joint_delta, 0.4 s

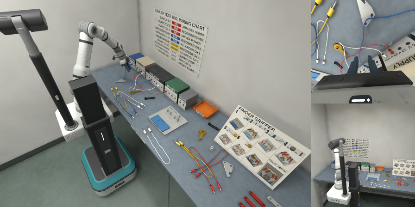R joints 58 26 111 -30 40 95, 268 -477 159, -22 -27 -94, 76 -65 1, 28. Torso joints 519. Base. Camera -1013 105 1015, 60 -42 -68, -56 -83 1

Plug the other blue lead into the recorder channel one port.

R591435624479489631500 B500500500
